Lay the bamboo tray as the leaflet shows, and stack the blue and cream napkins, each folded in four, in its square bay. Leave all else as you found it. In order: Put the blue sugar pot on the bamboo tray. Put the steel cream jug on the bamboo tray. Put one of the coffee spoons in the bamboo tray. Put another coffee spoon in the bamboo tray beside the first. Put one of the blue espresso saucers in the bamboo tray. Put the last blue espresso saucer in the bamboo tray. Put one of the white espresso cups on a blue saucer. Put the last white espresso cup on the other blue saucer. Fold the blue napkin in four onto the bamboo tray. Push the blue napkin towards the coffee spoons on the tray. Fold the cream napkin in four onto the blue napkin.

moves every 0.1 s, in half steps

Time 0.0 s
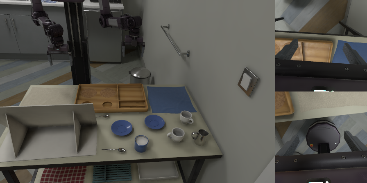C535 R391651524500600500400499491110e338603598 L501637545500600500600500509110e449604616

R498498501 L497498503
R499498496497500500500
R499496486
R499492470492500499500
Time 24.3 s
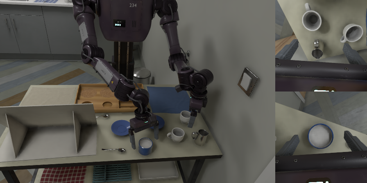C535 R521673397516594471414499449110e451605473 L573653420500600499526501596110e564621503

R501508502
R500510503499500498500
R500508500
R497508500
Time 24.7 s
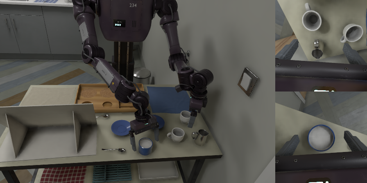C535 R522676396517594471414500449110e452605473 L573653420500600499526501596110e564621503

R498508501
R498510501499500498500
R498508501
R497510503
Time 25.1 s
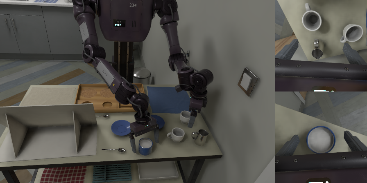C535 R522679396517594470414500449110e453604473 L573653420500600499526501596110e564621503

R498510501
R498506501
hold
hold
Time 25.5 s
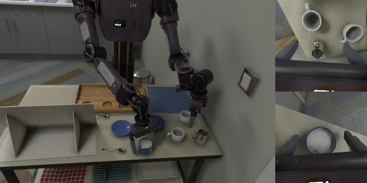C535 R523680395518594470414500449110e454604473 L573653420500600499526501596110e564621503

hold
hold
R497496505
hold
hold
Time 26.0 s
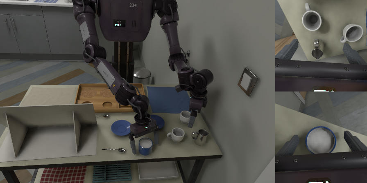C535 R522680395517594470414500449110e454604473 L573653420500600499526501596110e564621503

hold
R497496503500500500494
hold
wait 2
R498498504500500500494
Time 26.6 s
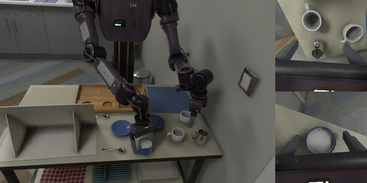C535 R522680395517594470414500449098e454604473 L573653420500600499526501596110e564621503

hold
R497496503500500500494
hold
R495498504500500500494
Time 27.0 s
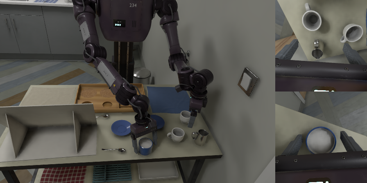C535 R522680395517594471414500449086e454603473 L573653420500600499526501596110e564621503

hold
R497498503499500498494
hold
R497496505500500500494
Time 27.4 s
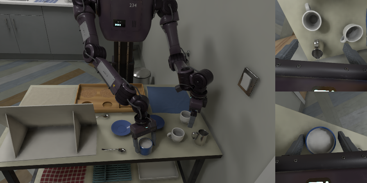C535 R522680395518594470414500449080e454604473 L573653420500600499526501596110e564621503

hold
R498498504500500500494
hold
R497496503500500500494
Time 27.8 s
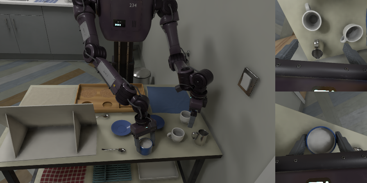C535 R523680395517594470414500449068e454604473 L573653420500600499526501596110e564621503

hold
R497496503500500500494
hold
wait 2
R497490505
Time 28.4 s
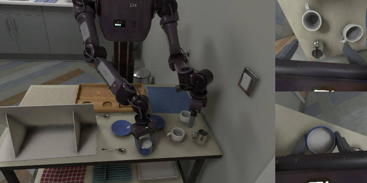C535 R522680395517594471414500449064e454603473 L573653420500600499526501596110e564621503

R495482507
R493470508
R493458511
R487450513
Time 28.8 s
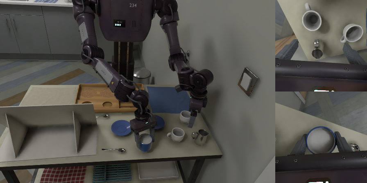C535 R522673397517594470414500449064e451606474 L573653420500600499526501596110e564621503

R483448517500498500500e479506499
R473460527500494500500
R462474539500492500500
R448488550500492500500
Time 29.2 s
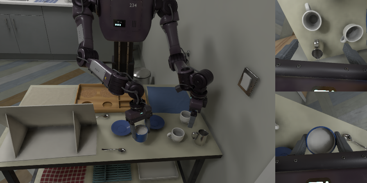C535 R516666402518594471416499446064e444611477 L573653420500600499526501596110e564621504

R439494555500490500500
R437498553500488500500
R437502553500488500500
R437504553503488500500
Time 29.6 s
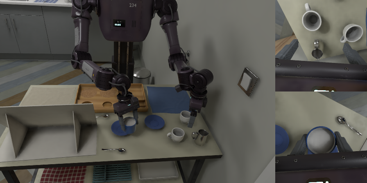C535 R501666415521594472421499438064e433621486 L573653421500600499526501596110e564621503

R435504553503488500500
R436502554500486500500e461520534
R437498553500488500500e449510523
R444498548501490502500e417484493
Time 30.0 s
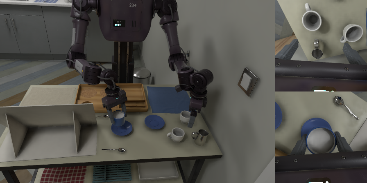C535 R488666426524593474427499431064e424625495 L573653421500600499526501596110e564622503

R450500546503490500500e408472484
R447502546503490500500e415476499
R445498552502488499500e415474509
R441496558500486500500e409468514
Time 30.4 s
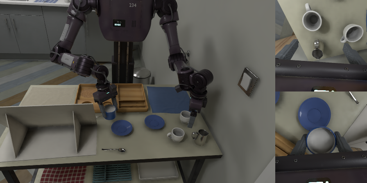C535 R476665436526594476433499425064e403620495 L573653420500600499526501596110e564621503

R438500557500488500500e408460520
R439502555502488499500e410450522
R439500555502488499500e414440524
R439500555501488502500e419438530
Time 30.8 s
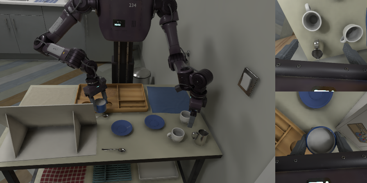C535 R462666448527594479441499420064e383609501 L573653420500600499526501596110e564621503

R440500553500488500500e430442541
R441500551500488500500
R442498549500488500500
R448498547500490500500
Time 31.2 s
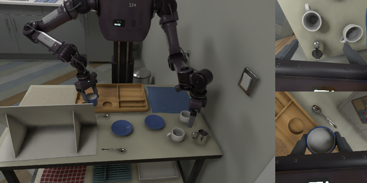C535 R451666458529594481447499415064e368595511 L573653421500600499526501596110e564621503

R454502542500492500500
R461508534
R470514527500498500500
R479514519
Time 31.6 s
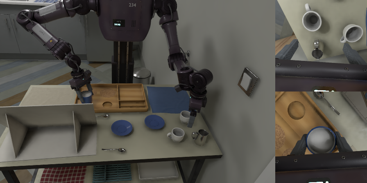C535 R441669466530594483451499413064e361583517 L573653421500600499526501596110e564621503

R487510513
R493506508
hold
hold
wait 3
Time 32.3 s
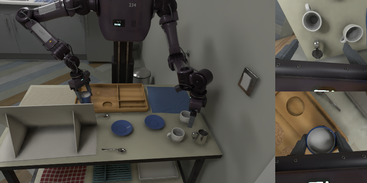C535 R440670467530594483451499413064e360580518 L573653420500600499526501596110e564621503

R504498502
hold
hold
R501498502
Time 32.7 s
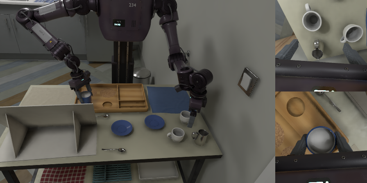C535 R441670467530594483451499413064e360581518 L573653420500600499526501596110e564621503

R501502502
R500504503
R500506503
R501508504
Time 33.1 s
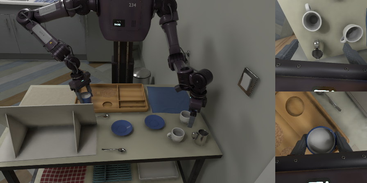C535 R441672467530594482451499413064e360582518 L573653420500600499526501596110e564621503

R501510504
R501508504
R501508504
R500510503
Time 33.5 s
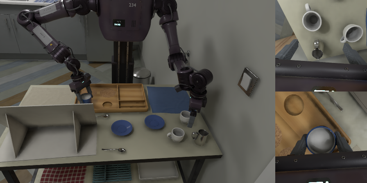C535 R441674467530594483451499413064e361583519 L573653420500600499526501596110e564621503

R500510503
R501508502
R501506502
R501506502
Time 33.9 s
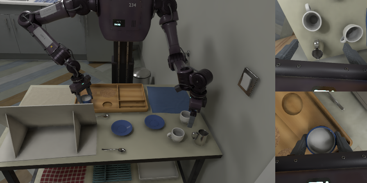C535 R441676467530594483451499413064e361585519 L573653420500600499526501596110e564621503

R500506503
R501504502
R501502502
R501502502
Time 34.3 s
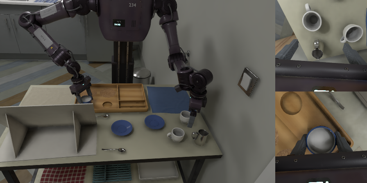C535 R441678467530594482451499413064e361586519 L573653420500600499526501596110e564621503

R500502503
R500502503
R498502504
R500502503
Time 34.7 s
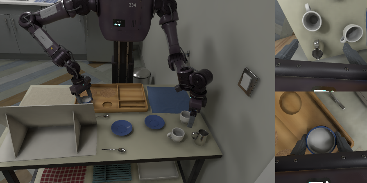C535 R441679467530594482451499413064e361586519 L573653420500600499526501596110e564621503

R500504503
R501498502
hold
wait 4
R500498503500500500514
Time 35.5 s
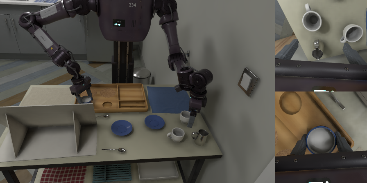C535 R441679467530594483451499413064e362586519 L573653420500600499526501596110e564621503

hold
R501498502
hold
hold
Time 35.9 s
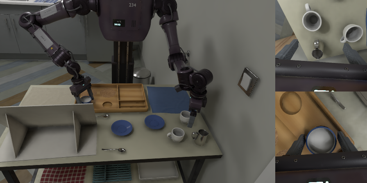C535 R441679467530594483451499413078e362586519 L573653420500600499526501596110e564621503

hold
hold
hold
R500500503
R498500504
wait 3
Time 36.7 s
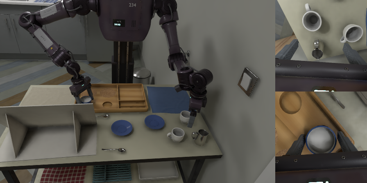C535 R440679467530594483451499413078e361586520 L573653420500600499526501596110e564621503

R501492502 L506500501500500500478
R500484503 L509502498500498500500
R500472503 L515506496500496500500
R500462503 L522512495500496500500
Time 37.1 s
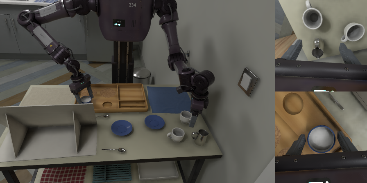C535 R440674468530594483451499413078e361583519 L575654419500600500525500597088e563621502

R495456504 L525514496500494500500
R494452502 L525514493500494500500
R489456499501504502500 L527516491499494498500
R482466497503508503500 L525518493500494500500
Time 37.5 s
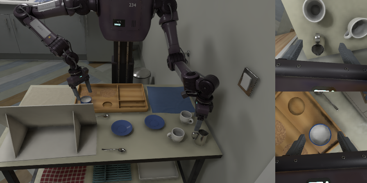C535 R438665467528594482449499414078e359576518 L581658417500600500520500598088e562620500

R474474493503512503500 L525516493500492500500
R467480488505514503500 L527514491499492498500
R463484486505516503500 L525516493497494500500
R462488485504518505500 L521518494498496501500
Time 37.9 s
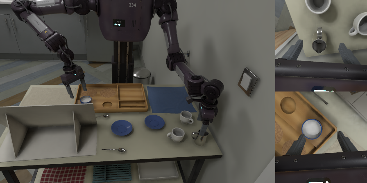C535 R430661464524596483439501421078e357569518 L586662415500600499515501599088e561619497

R460488486505518506500 L517520496500496500500
R462486485505516506500 L514522499
R463486486505516506500 L510526500500498500500
R462486487505518506500 L508528501
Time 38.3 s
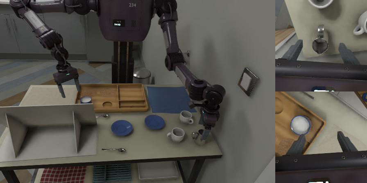C535 R422658460517597484429501429078e357565517 L589668414500600500513500599088e559618495

R463486486504518505500 L506528501
R464488488504516505500 L506526501
R468490490504514505500 L506524501
R474490493504512505500 L503522500
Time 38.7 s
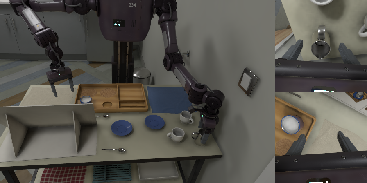C535 R414656457512598485421501439078e357563517 L590674414500600500513500599088e557617494

R482492497503508503500 L501514502
R490496498501504502500 L503508503
hold
R500498503
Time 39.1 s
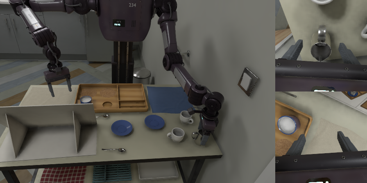C535 R412655456511598486419500441078e357563517 L590676414500600500513500599088e556617494

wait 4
L503498503
L505500503
hold
hold
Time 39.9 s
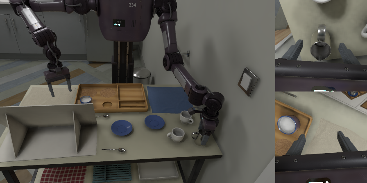C535 R412655456511598486419500441078e357563517 L590676414500600500513500599088e556617494

hold
L501498502500500500495
hold
hold
L500498503500500500495
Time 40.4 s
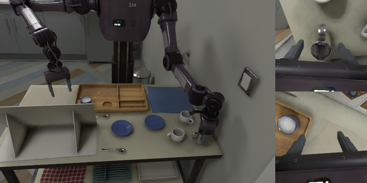C535 R412655456511598486419500441078e357563517 L590676414500600500513500599083e556617493

hold
L501498504500500500495
hold
L501500502500500500495
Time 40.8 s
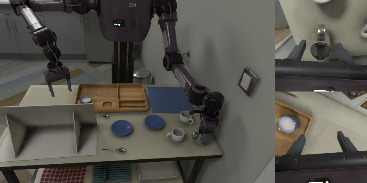C535 R412655456511598486419500441078e357563517 L590676414500600500513500599073e556617494

L501500502
L501498502500500500495
hold
L500498503497500500495
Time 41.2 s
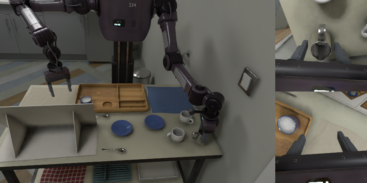C535 R412655456511598486419500441078e357563517 L590676414500600500513500599058e556617493

hold
L501500504500500500495
hold
L501498502500500500495
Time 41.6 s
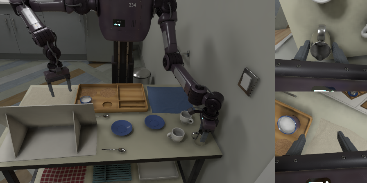C535 R412655456511598486419500441078e357563517 L590676414500600499513501599048e556617494

hold
L501498502500500500495
hold
L501498502500500500495
hold
L501498504500500500504
hold
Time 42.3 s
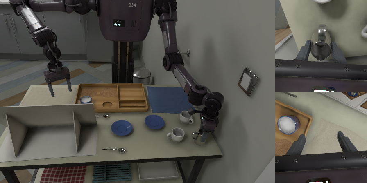C535 R412655456511598486419500441078e357563517 L590676414500600500513500599048e556617494

hold
L501494502
L501486502
L501474504
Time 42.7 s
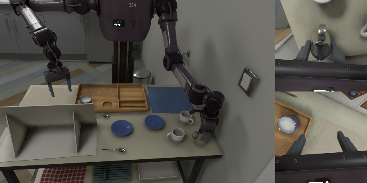C535 R412655456511598486419500441078e357563517 L590675414500600500513500599048e556617494

L499466506
L499452506
L499444506
L495442507
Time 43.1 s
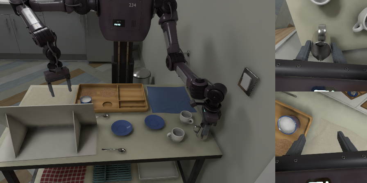C535 R412655456511598486419500441078e357563517 L590664415500600500513500599048e560617496

L485444510
L467456519
L449474529
L435490534501502502500
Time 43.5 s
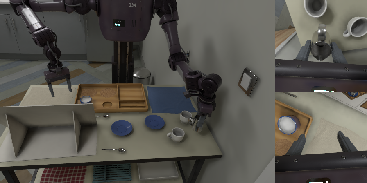C535 R412655456511598486419500441078e357563517 L581656419501600499513501599048e564619500

L431498538
L428500538500502500500
L426498539
L426498539e485520535
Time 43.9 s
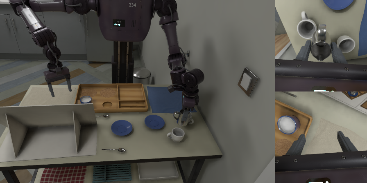C535 R412655456511598486419500441078e357563517 L564656427501600500514500599048e565624509

L428500538501502502500e473524537
L426500539e472522535
L428500538498502501500e477518532
L429502537e481512528
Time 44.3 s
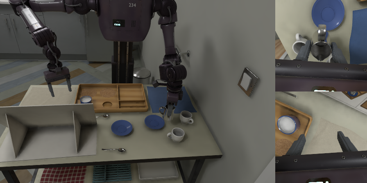C535 R412655456511598486419500441078e357563517 L548656435500600499516501599048e560629517

L426504536500502500500e486508521
L425504535
L427504533501502502500
L427504533
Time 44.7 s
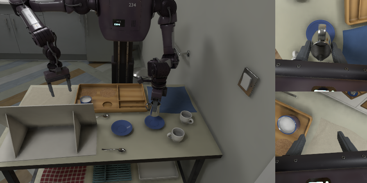C535 R412655456511598486419500441078e357563517 L531658443500600500517500599048e558630521

L426506536498502501500
L426506536500504500500
L426504536
L427502533
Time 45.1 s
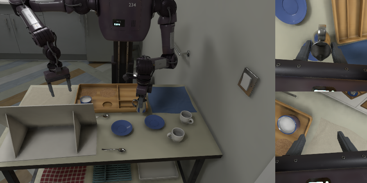C535 R412655456511598486419500441078e357563517 L514659450501600500519500598048e556631523

L427502533498502501500
L426500536
L429500539501502502500
L431500538501504502500
